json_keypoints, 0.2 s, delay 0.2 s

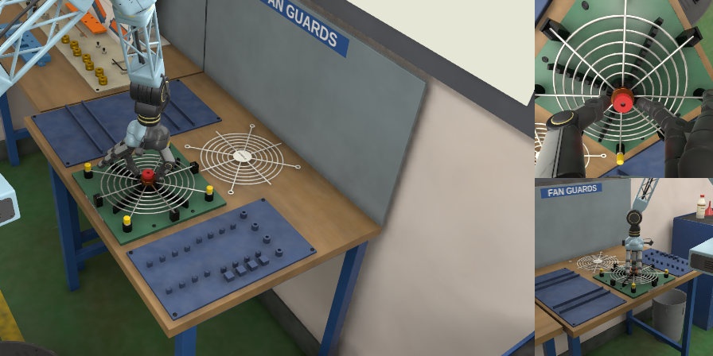R 591 37 65, -3 3 -100, -61 79 4, 44, tips 0 -34 176, 30 124 157, 0 33 178, -30 123 159. Camera -142 -1101 1164, 57 53 -63, 74 -67 11
{"arm": {"points": [594.4, 34.0, 184.9, 610.9, 12.3, 63.7, 571.9, 62.7, 66.2], "thumb": [0.0, -34.5, 175.9], "index": [30.3, 124.5, 156.9], "middle": [0.0, 32.5, 178.3], "ring": [-30.3, 122.8, 158.8]}}

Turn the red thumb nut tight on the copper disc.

{"arm": {"points": [596.5, 38.0, 184.1, 623.3, 37.0, 62.8, 559.4, 37.8, 65.6], "thumb": [0.0, -35.0, 175.9], "index": [30.3, 123.9, 157.5], "middle": [0.0, 33.1, 178.2], "ring": [-30.3, 124.8, 156.9]}}
